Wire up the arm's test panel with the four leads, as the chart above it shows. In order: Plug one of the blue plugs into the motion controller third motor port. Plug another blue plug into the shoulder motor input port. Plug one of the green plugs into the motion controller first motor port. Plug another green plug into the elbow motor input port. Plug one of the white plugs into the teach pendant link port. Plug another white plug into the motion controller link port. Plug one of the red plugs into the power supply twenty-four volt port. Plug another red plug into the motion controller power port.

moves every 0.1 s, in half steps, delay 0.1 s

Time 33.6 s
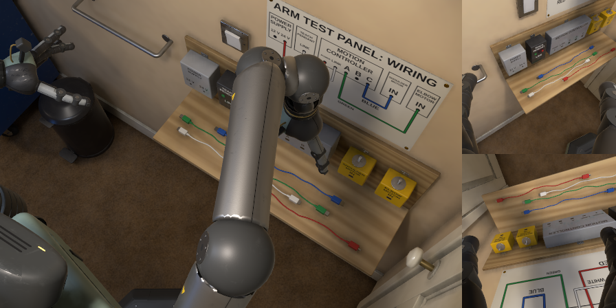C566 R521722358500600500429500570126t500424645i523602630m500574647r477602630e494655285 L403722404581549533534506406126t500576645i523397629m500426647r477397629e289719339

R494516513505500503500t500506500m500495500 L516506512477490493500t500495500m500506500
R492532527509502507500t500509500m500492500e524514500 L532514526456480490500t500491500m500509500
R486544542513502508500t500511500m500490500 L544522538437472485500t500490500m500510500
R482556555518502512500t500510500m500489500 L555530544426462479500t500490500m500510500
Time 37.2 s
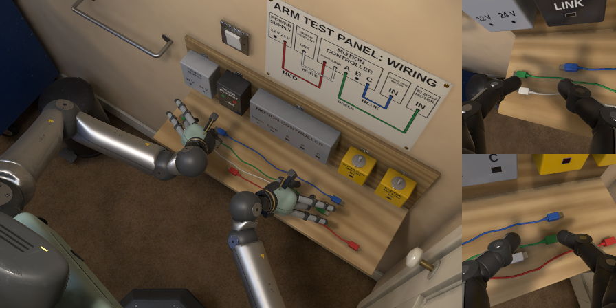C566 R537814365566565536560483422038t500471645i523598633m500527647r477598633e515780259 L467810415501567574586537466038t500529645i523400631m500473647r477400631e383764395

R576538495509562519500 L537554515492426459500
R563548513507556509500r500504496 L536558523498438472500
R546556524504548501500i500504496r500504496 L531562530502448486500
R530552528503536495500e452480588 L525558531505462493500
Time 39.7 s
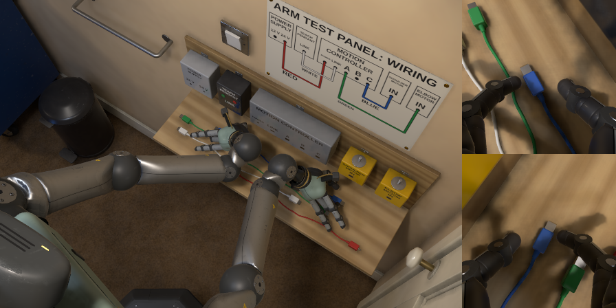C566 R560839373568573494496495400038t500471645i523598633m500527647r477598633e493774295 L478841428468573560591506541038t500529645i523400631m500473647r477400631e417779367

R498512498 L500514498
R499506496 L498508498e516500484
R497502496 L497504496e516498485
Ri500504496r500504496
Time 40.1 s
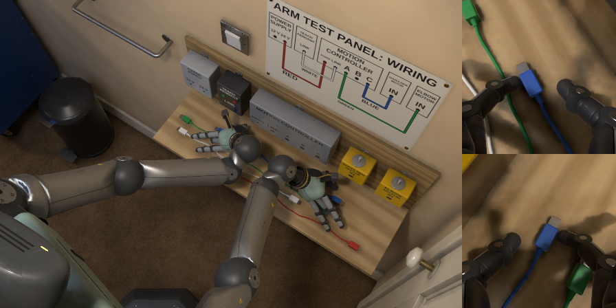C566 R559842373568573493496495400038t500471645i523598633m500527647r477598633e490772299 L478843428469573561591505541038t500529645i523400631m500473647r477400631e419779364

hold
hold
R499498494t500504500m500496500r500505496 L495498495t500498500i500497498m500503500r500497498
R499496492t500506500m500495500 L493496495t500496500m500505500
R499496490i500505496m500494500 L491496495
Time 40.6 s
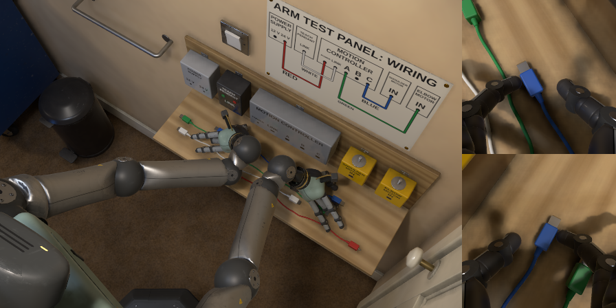C566 R559842373568573494496495400036t500472645i523598633m500525647r477599633e490772298 L478843428469573561591505541036t500528645i523399631m500474647r477399631e419780364

R499496490t500506500m500494500 L491496495t500496500m500505500
R499496492t500506500m500494500 L493496497t500496500m500505500
R499496494t500506500m500494500 L495496497t500496500m500505500
Rt500506500m500494500 Lt500496500m500505500
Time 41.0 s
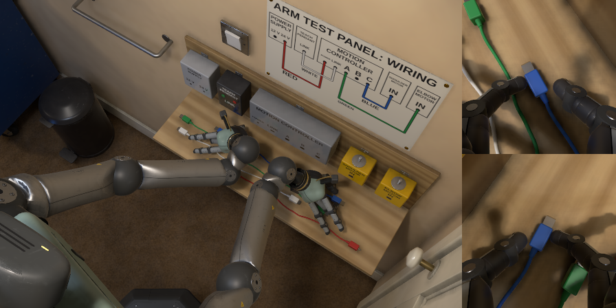C566 R559842372568573493496495400022t500479645i523601631m500519647r477602630e491774296 L477843427469573561591505541026t500524645i523397629m500480647r477398629e418780365

Rt500506500m500494500 L498496498t500496500m500505500
Rt500503500m500499500 Lt500496500m500505500
Rt500510496i500499500m500484493r500499500 Lt500496500m500505500
R497498496t500520490i500497503m500469482r500497503 L498498498t500496500m500505500
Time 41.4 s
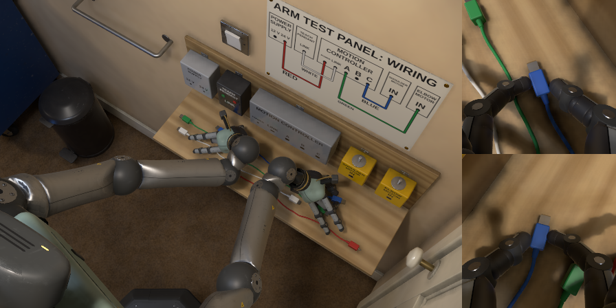C566 R559842372568573493496495400016t500483646i523602630m500516648r477602630e491774296 L477843427469573561591505541018t500520645i523397629m500485647r477397629e418780365

Rt500528484i500494505m500459473r500494505 Lt500496499i500501501m500508497r500501501
Rt500526485i500493505m500462475r500493505 Lt500486494i500505504m500524488r500505504
R499498496t500526486i500493505m500461475r500493505 Lt500476488i500506505m500536476r500506505
Ri500493505r500493505 Lt500474486i500506505m500537475r500506505
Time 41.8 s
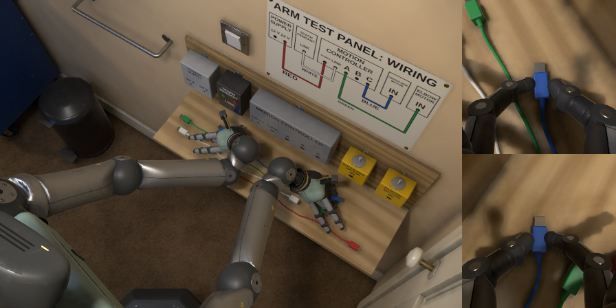C566 R559843372568573493496495400009t500486644i523594636m500513646r477594636e491774296 L477843427469573561591505541011t500518644i523400631m500489646r477400631e418780365

Ri500493504r500493504 Lt500473486i500506505r500506505
Ri500493504r500493504 Li500506505r500506505
Lt500474487i500507505r500507505
Ri500494503r500493504 Li500507504r500507504
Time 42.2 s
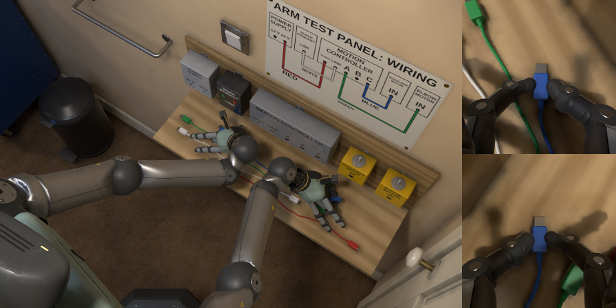C566 R559842372568573493496494400009t500486644i523586641m500513646r477590639e491774296 L477843427469573561591505541009t500517643i523406637m500490645r477406637e418780365

hold
Ri500494503r500493504 Li500506503r500506504
Ri500509494r500507495 Li500507504r500507504
Ri500516490r500515489
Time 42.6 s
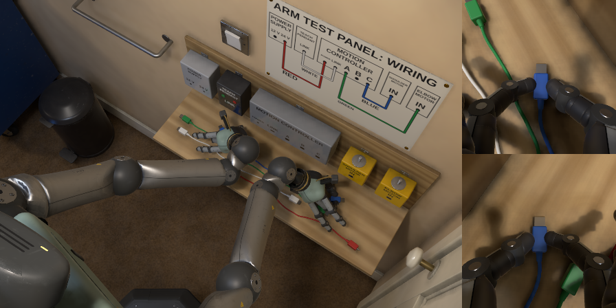C566 R559842372568573493496494400009t500486644i523581644m500513646r477589639e491774297 L477843427468573561591505541009t500516643i523414641m500490645r477411640e418780365

Li500507503r500505503
Ri500514490 L498500498r500506503
Ri500510492
hold
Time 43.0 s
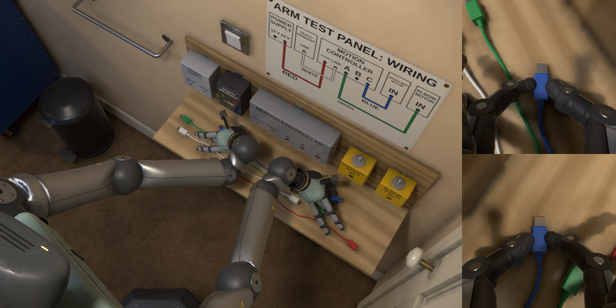C566 R559843372568573493496495400009t500486644i523598633m500513646r477603629e491774296 L477843427468573560591506541008t500515643i523422645m500490645r477413641e418780365

Rr500501498 Lm500536476r500507504
hold
hold
hold
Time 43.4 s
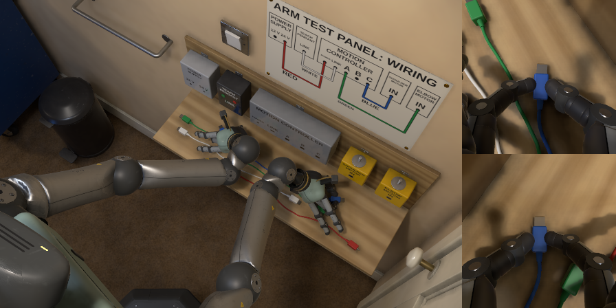C566 R559843372568573493496495400009t500486644i523604628m500513646r477601631e491774296 L477843427468573560591506541008t500515643i523422645m500490645r477414641e418780365

Li500500501r500505503
Li500491496r500491494
Li500484491r500485489
Li500484490r500485489
Li500485489r500486488
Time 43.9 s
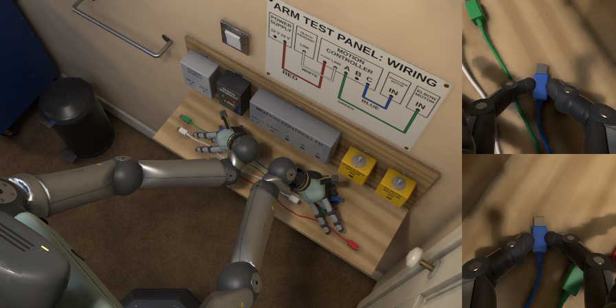C566 R559843372568573493496495400009t500486644i523604628m500513646r477600632e491774296 L477844427468573560591506541009t500516644i523412640m500489645r477405635e418780364

Li500487490
Lr500498498
Lm500537476
hold
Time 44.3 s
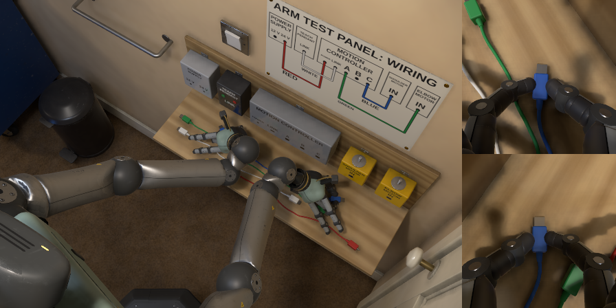C566 R559843372568573493496495400009t500486644i523604628m500513646r477600632e491774296 L477844427469573561591505541009t500516644i523397629m500489645r477397629e418780365

hold
hold
hold
hold
hold
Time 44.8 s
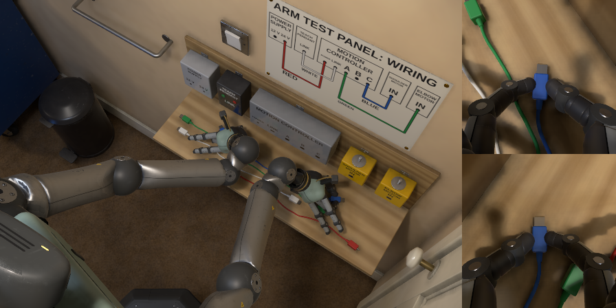C566 R559843372568573493496495400009t500486644i523604628m500513646r477600632e491774296 L477844427469573561591505541009t500516644i523397628m500489645r477398630e418780365

hold
hold
hold
hold
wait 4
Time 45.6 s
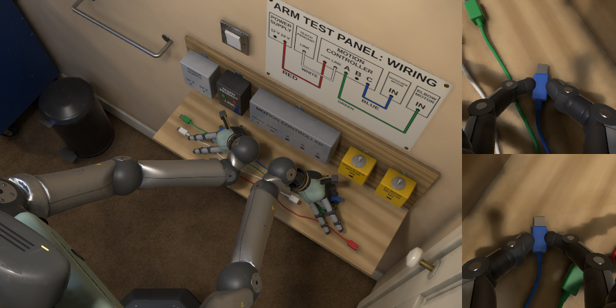C566 R559843372568573493496495400009t500486644i523604628m500513646r477600632e491774296 L477844427469573561591505541009t500516644i523397628m500489645r477398630e418780365

hold
R499488496 L499488496
R499476494 L499478492500502500500
R500462488502498502500 L500462488500504498500
R499450482502494502500 L501450480500508498500
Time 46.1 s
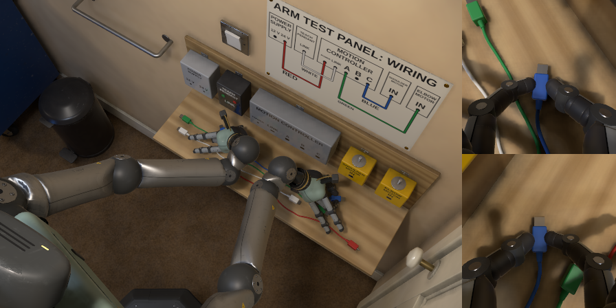C566 R559840372568573494496495400009t500486644i523604628m500513646r477600632e492775295 L477841427469573561591505540009t500516644i523397628m500489645r477398630e417780366

R500446474502488502500 L508446471500516498500
R501448467502482502500 L516446461498524498500
R505452465500476500500 L523452452498528500500
R507458463500472500500 L529458447500532500500
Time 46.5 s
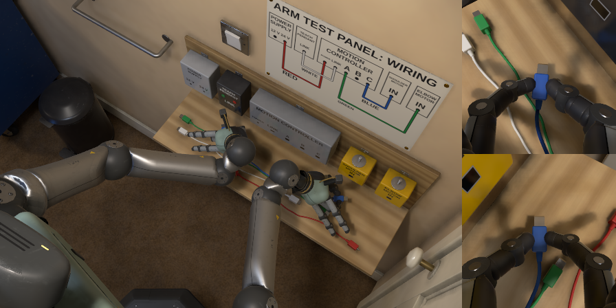C566 R560830367567574501505497400009t500486644i523604628m500513646r477600632e501780282 L480831421478574563596503529009t500516644i523397628m500489645r477398630e411776375

R508462460500470500500 L531462447500534500500
R509462462500470500500 L533462447500536500500
R507464465500470500500 L535464446500536500500
R505466469500468500500e487530439 L540466445500534500500
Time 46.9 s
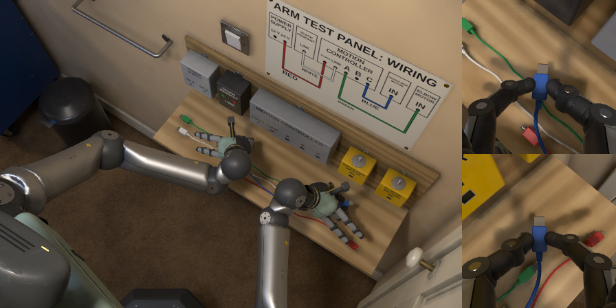C566 R561821359565574516528497404009t500486644i523604628m500513646r477600632e507785265 L487822410495574567600503503009t500516644i523397628m500489645r477398630e408773380

R507474479500468498500 L553472450500530500500
R506480489500468498500 L567480450500530500500
R506488497502468500500 L580488450500528500500
R507492503502468498500 L585492449502526500500
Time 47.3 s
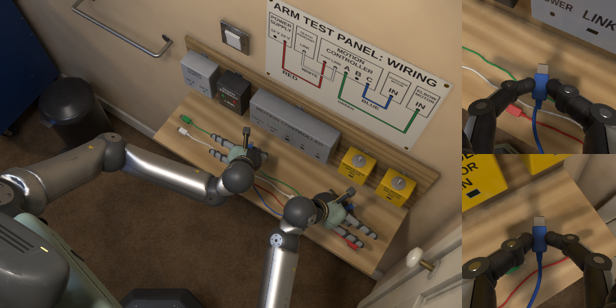C566 R563815355560574531550496414009t500486644i523604628m500513646r477600632e501792254 L500816399511574566598504479009t500516644i523397628m500489645r477398630e411774377

R505494507500470498500 L588494451502524500500
R505494507500470498500 L590494450502524500500
R505494509502470498500 L586494455502524500500
R506494511502470498500 L583492459502524498500
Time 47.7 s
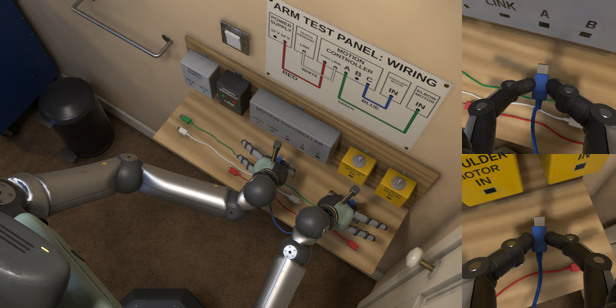C566 R565814356552573544569495428009t500486644i523604628m500513646r477600632e490798256 L520815388523573564592505461009t500516644i523397628m500489645r477398630e422777363

R508496513500476498500 L567494474500518498500
R508496515500484500500 L553496488500512500500
R508494515500492500500 L532498499502508500500
R506496513500496500500 L515496504
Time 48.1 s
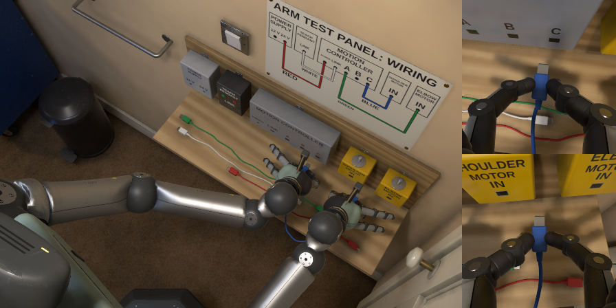C566 R567813359543573553581495442009t500486644i523604628m500513646r477600632e484798263 L536815382531574560586506449009t500516644i523397628m500489645r477398630e431777351

L503496504500502498500
hold
L496498501
L496498501
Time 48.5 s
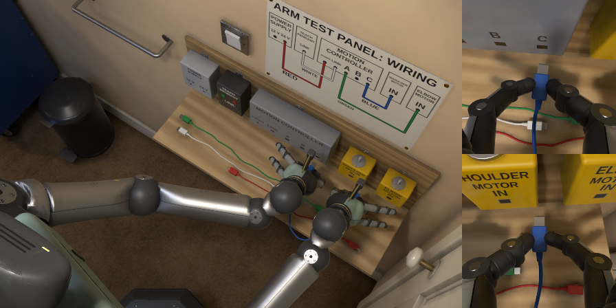C566 R568813361542573554582495443009t500486644i523604628m500513646r477600632e484797265 L538814382533573560585506447009t500516644i523397628m500489645r477398630e432776350

R498498500
hold
R496498503 L496498503
hold
R496498501
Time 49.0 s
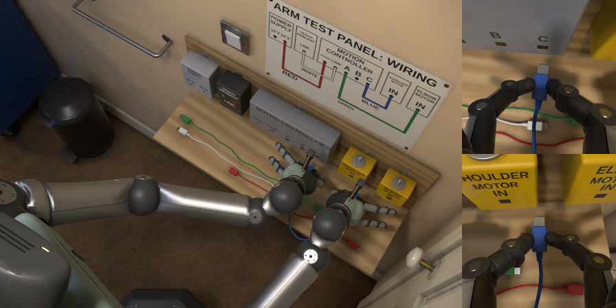C566 R568813361542573554582495443009t500486644i523604628m500513646r477600632e485797265 L538814383533573560585506447009t500516644i523397628m500489645r477398630e432777350

L496498501
hold
hold
hold
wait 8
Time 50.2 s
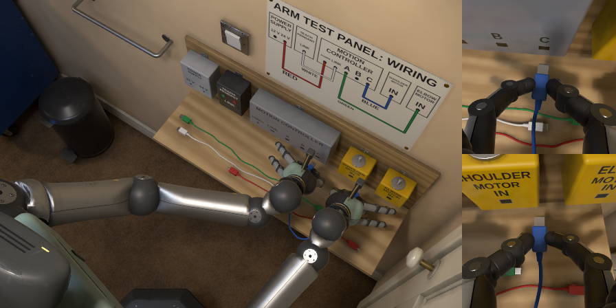C566 R568813362542573554582495443009t500486644i523604628m500513646r477600632e485797265 L538815383533573560585506447009t500516644i523397628m500489645r477398630e432777350

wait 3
L503496508500494498500e512490498
L508494515500488498500e523480493
L508494515e523482491
L506498513e513490492
L506496511e509492495
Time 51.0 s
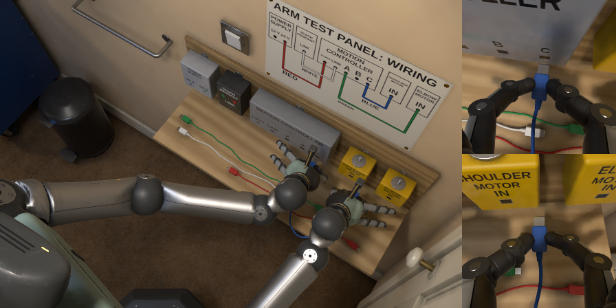C566 R568813362542573554582495443009t500486644i523604628m500513646r477600632e485797265 L540814385530573561587505452009t500516644i523397628m500489645r477398630e435774350

L504496512e510492497
L504498512e512492496
L506498513500498500500e511490494
L505498509
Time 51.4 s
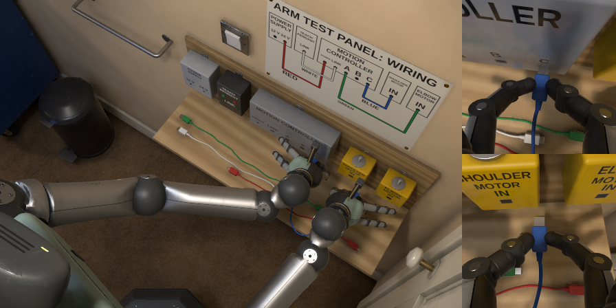C566 R567813362542573554582495443009t500486644i523604628m500513646r477600632e485797265 L541814388530573561587505452008t500515643i523397628m500490645r477398630e436773349

hold
hold
hold
hold
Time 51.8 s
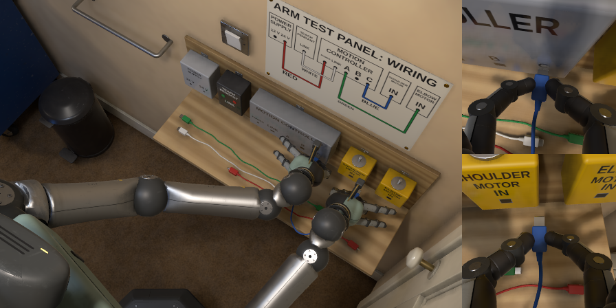C566 R568813361542573554582495443009t500486644i523604628m500513646r477600632e485797265 L542814388529573562588505452009t500515643i523397628m500489645r477398630e437772349

L501498508
L502500512
L504500514
L504500516
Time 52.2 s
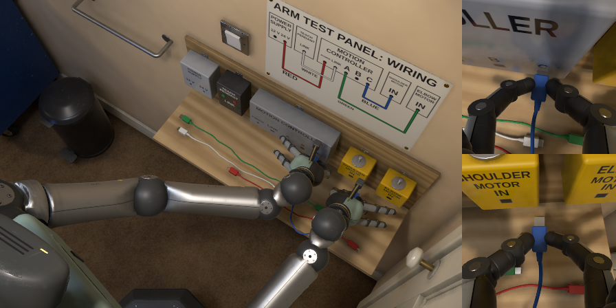C566 R567813361542573554582495443009t500486644i523604628m500513646r477600632e485797265 L542814389529573561588505452009t500515643i523397628m500489645r477398630e437772349

L505502518
L507502519
hold
L500500512
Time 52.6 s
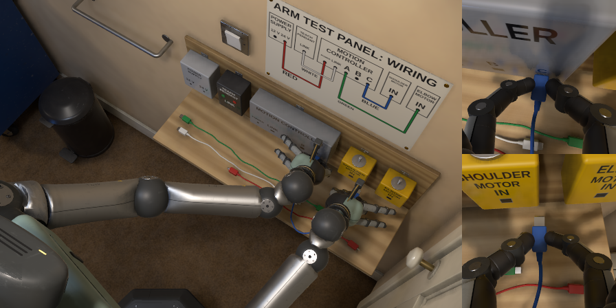C566 R567813361542573554582495443009t500486644i523604628m500513646r477600632e485797266 L543815390529573561588505452009t500515643i523397628m500488645r477398630e438771348

L497498507
L494496501
L494496499
L494496499
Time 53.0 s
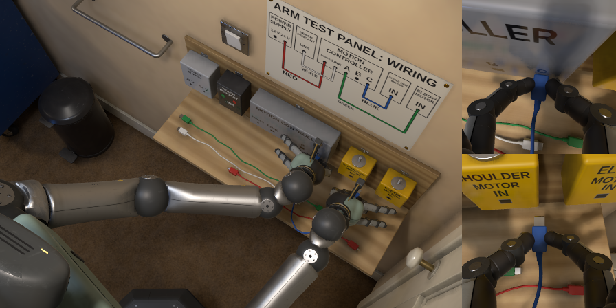C566 R568814362542573554582495443009t500486644i523604628m500513646r477600632e485797266 L543814390529573561588505452009t500515643i523397628m500489645r477398630e438771348

hold
hold
hold
hold
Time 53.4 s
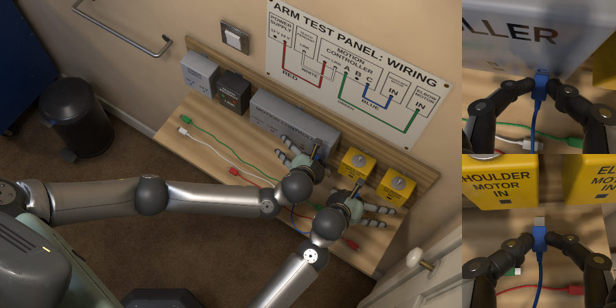C566 R568814362542573554582495443009t500486644i523604628m500513646r477600632e485797265 L543814390529573562588505452009t500516644i523397628m500489645r477398630e437772349

Lt500476488m500536478r500499499
Lt500488495m500519491
Lt500500499m500501500r500499500
L496496501t500501500m500499500
L498496498
L495490495t500500499m500499500r500500501
L488480490m500499500r500499500
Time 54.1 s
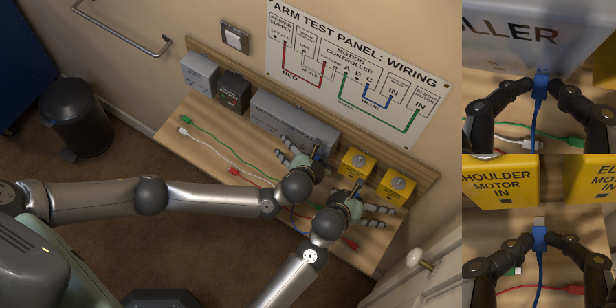C566 R568813361542573554582495443009t500486644i523604628m500513646r477600632e485797265 L543814389529573562588505452014t500518644i523397628m500487646r477398629e437772349

R494498503 L474468486t500505500m500495500
R491498505 L456464486t500510501m500489500
R481498511 L433468498t500511501i500501501m500488500
R474496516 L421476512t500508501
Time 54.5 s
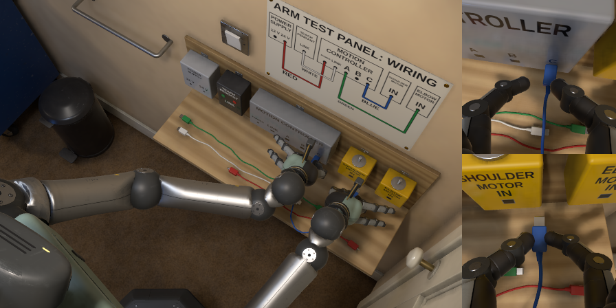C566 R567814362542573554582495443009t500486644i523604628m500513646r477600632e485797265 L536807387530573562588505452025t500523644i523397628m500481646r477398629e433773354

R469496523 L426484517t500504501
R465498525 L444490514
R469500521 L469494507
R480498513 L488496502m500499501
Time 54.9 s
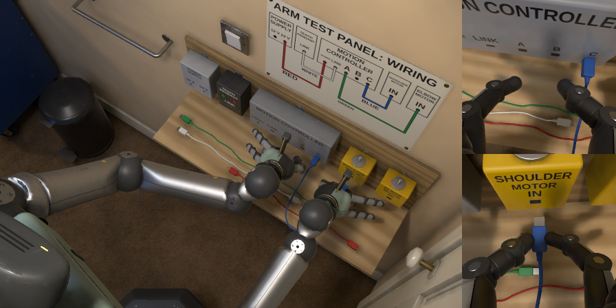C566 R560813368542573554582495443009t500486644i523604628m500513646r477600632e484797265 L522804390530573562588505452037t500529645i523397629m500474646r477398629e422776366

R489498506
R496498501
hold
hold
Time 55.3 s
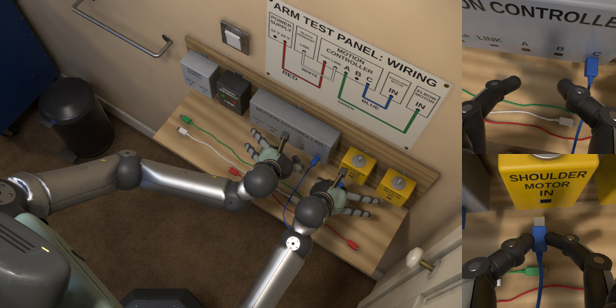C566 R558814369542573554582495443009t500486644i523604628m500513646r477600632e484797265 L522804390529573562588505452038t500529645i523398629m500473647r477398629e421776367

R508496503
R519494507500502500500
R520494509e524486513
R511496508e520488509
R507496507e512492510
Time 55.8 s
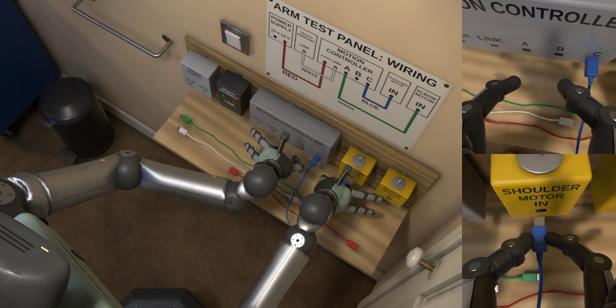C566 R561813370543573554582495442009t500486644i523604628m500513646r477600632e487795267 L522804390529573562588505452038t500529645i523398629m500473647r477398629e421776367

R503498508e508492511
R504498512e510490513
R506498513e510490515
R505500509500500498500e508492511
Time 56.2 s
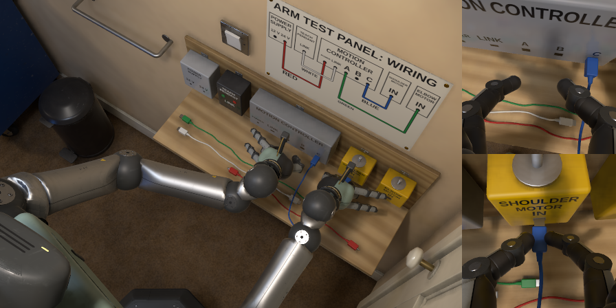C566 R563813372543573554582495442009t500486644i523604628m500513646r477600632e489794269 L522804390529573562588505452038t500529645i523398629m500473647r477398629e421776367

hold
hold
R501500504500500500500
hold
